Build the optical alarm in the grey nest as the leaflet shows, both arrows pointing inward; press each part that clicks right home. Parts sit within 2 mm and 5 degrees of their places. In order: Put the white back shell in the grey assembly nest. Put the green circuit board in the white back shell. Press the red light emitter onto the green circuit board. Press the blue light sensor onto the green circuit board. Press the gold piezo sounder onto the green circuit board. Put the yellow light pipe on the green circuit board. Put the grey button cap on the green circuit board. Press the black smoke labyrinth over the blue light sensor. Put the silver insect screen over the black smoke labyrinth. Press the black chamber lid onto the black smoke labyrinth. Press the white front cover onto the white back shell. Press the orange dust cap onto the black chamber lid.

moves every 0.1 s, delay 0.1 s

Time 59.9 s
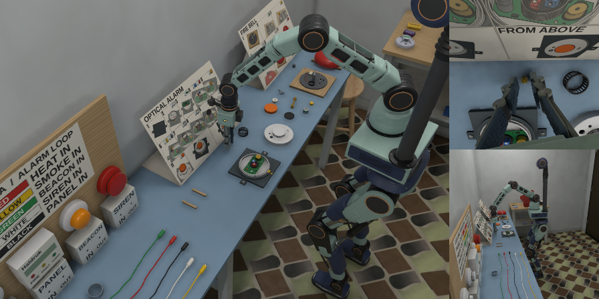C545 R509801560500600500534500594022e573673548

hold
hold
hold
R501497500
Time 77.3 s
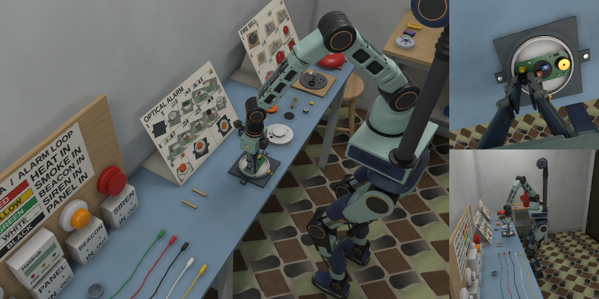C545 R530798521500600500552500585014e584659525

hold
R500500500500500500514
R500500500500500500506
hold
hold
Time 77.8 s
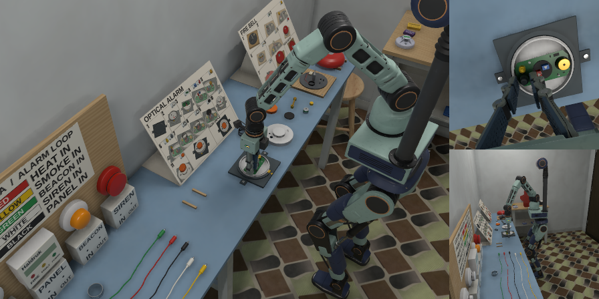C545 R530798521500600500552500585021e584659525

hold
hold
R500491500
R500482503500500500540
R499482519500498500540
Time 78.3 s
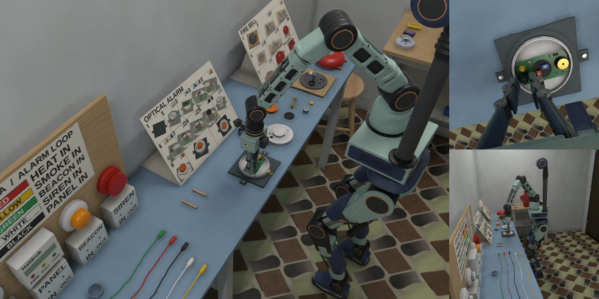C545 R530795521500600500552500585020e585658525

R497487537500497500540
R496493553500495500540
R497497559500493500538
R496500565500492499500
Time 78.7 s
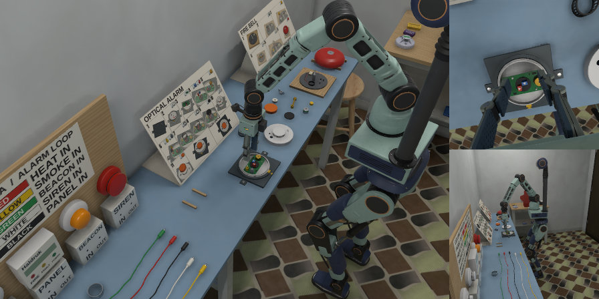C545 R529790539500600500547500588060e588655533

R494501566500492500500
R493501561500492500500
R494500551500493500500
R493504542501496500500
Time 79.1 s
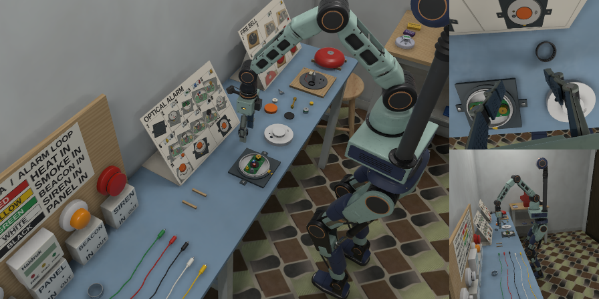C545 R526790568500600499535500594077e586658552

R494509531501498500500
R496510522
R498509513
R499506506
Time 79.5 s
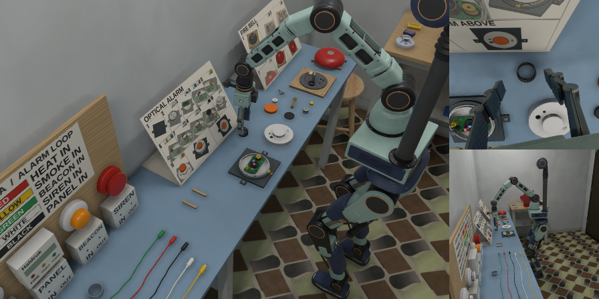C545 R524794578501600500533500594077e584662557

R499502502
hold
hold
R500506500500500500481
R500512500
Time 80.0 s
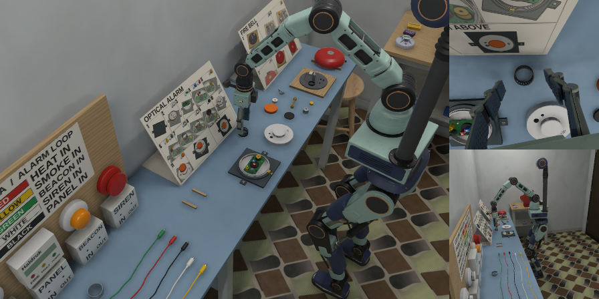C545 R524795579500600500533500594077e583664558

R500514500
R501513500
R501510500
R500507500
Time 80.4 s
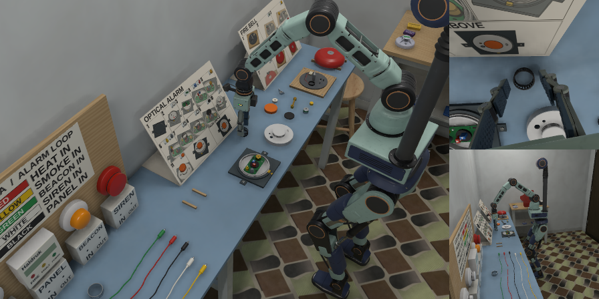C545 R524800579500600500533500594058e581667559

R499503500
hold
hold
R500500500500500500473
hold
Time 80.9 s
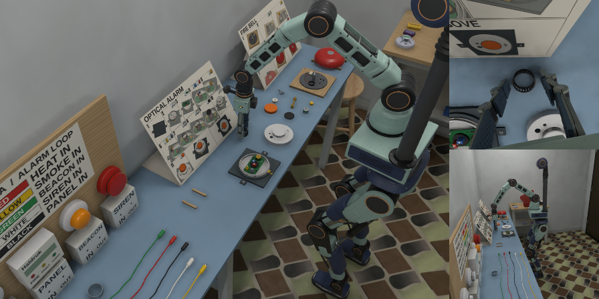C545 R524802579500600500533500594058e580668559

hold
hold
hold
hold
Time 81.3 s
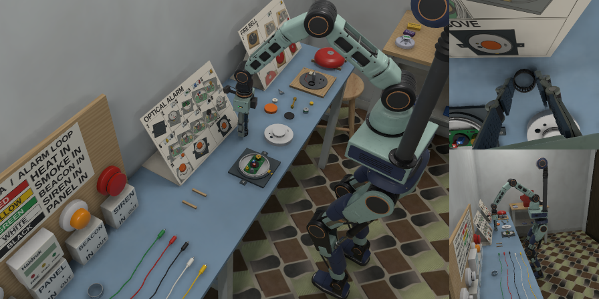C545 R524802579500600500533500594041e580668559

R500499500
R500493499
R500487499
R501485500
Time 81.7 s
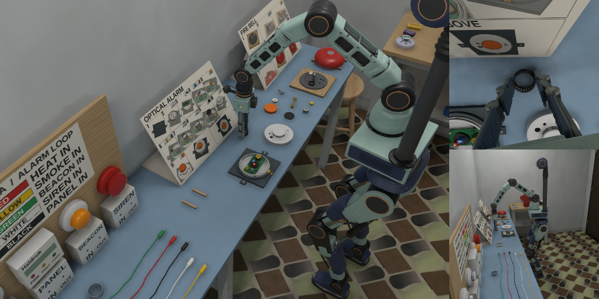C545 R524801579500600500533500594040e581667559

R501488500
R500492500
hold
hold
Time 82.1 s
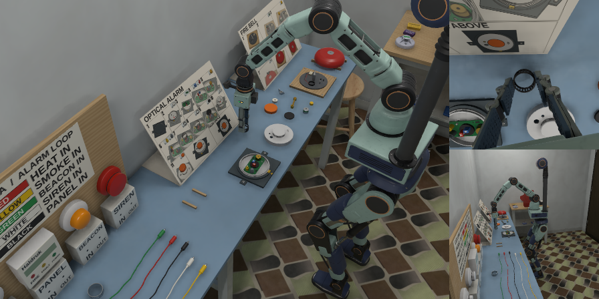C545 R524795579500600500533500594040e583664558

hold
R501493496500499500500
R503485489500496500500
R506481474500487500500
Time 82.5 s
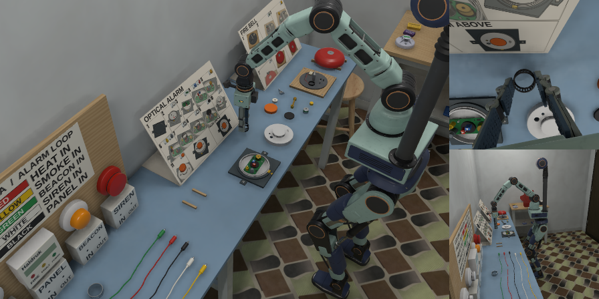C545 R525793578500600500532500595040e584663558

R510484460500478500500
R511490448500470500500
R510496440500466500500
R509499441500466499500
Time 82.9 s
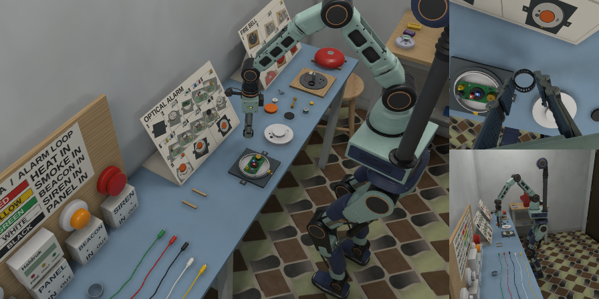C545 R529787555499600501488499599040e590654549

R507499449500470499500
R506502459499478499500
R504505466499486500500e498500486
R503507475499492500500
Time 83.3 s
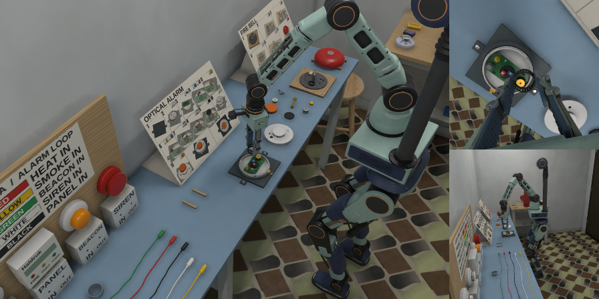C545 R532788538500600501457500590040e590653544

R503506484
R502504491
R501503495
R501503497500500500500
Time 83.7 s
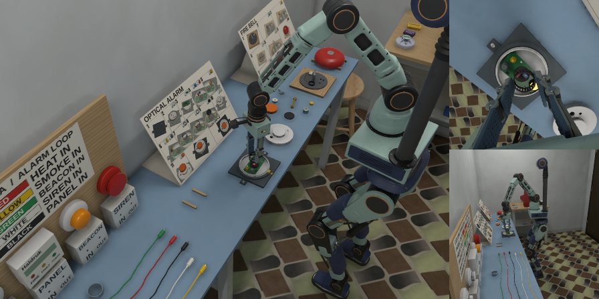C545 R533790532500600500452500588040e589654540

R501502498
R500501499
hold
hold
R500500500
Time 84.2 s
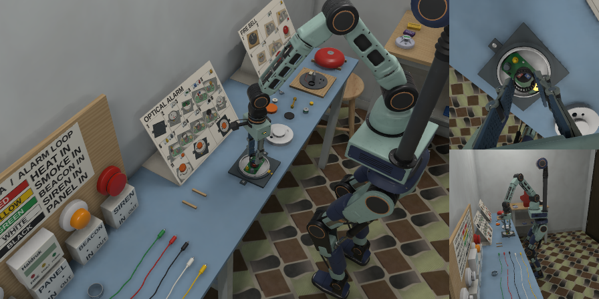C545 R533791531500600500452500588040e589654540

hold
R500502500
R500504500
R500505500
R500505500
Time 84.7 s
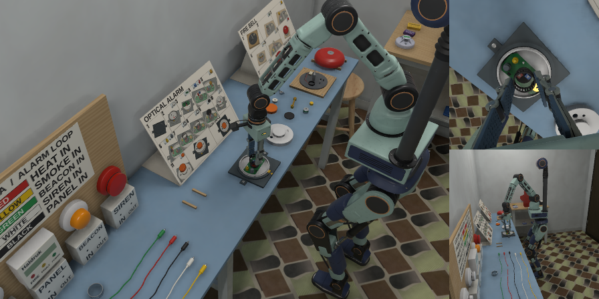C545 R533792531500600500452500588040e588654540

R500505499
R500505499
R500505500
R500505500
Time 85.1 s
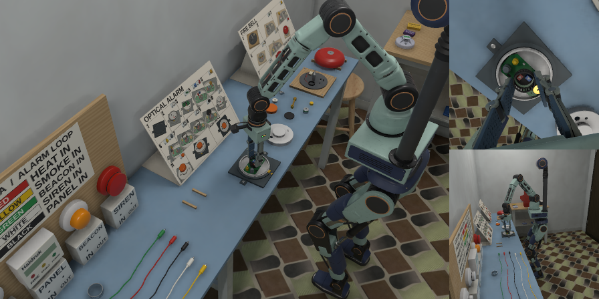C545 R533794531500600500452500588040e587656540

R500505500
R500505500
R500504500
R500504500
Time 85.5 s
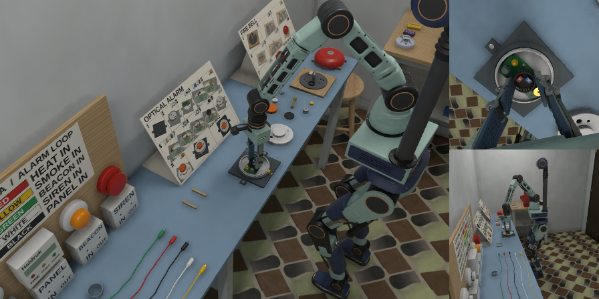C545 R533796531500600500452500588040e586657540

R500504500
R500504500
R500504500
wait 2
R500502500
R500500500500500500515
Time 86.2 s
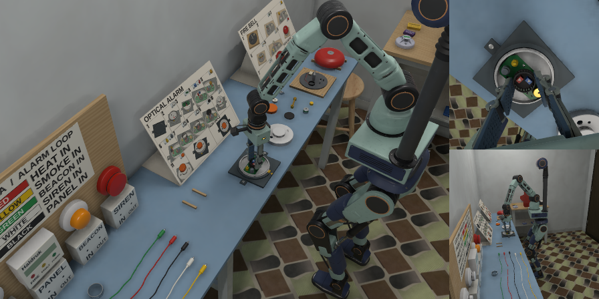C545 R533797531500600500452500588040e585658539

R500500500500500500508
hold
hold
hold
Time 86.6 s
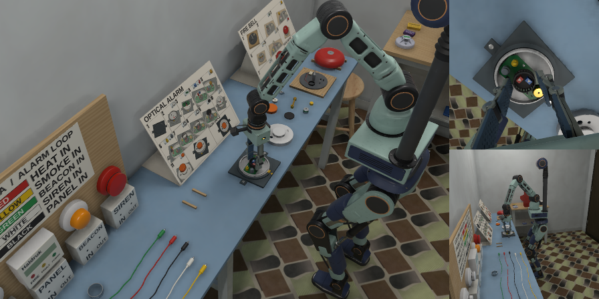C545 R533797531500600500452500588048e585657539

hold
R501492500
R501483499
R500474499
R500470499
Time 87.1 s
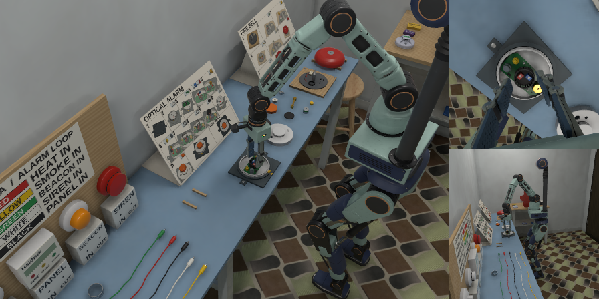C545 R533792530500600500452500588048e587655539

R500474500
R500482500
R499491500500500500500
hold
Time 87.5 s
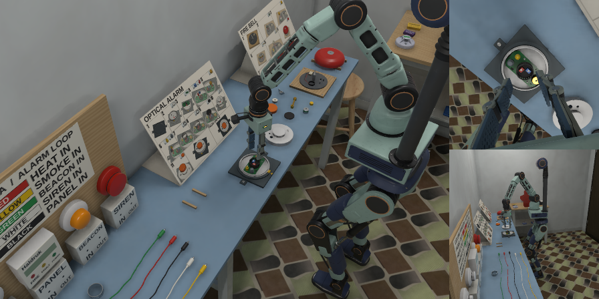C545 R533782530500600500452500588048e593650540

hold
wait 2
B500502500
B499505500
R500500500 B499507500
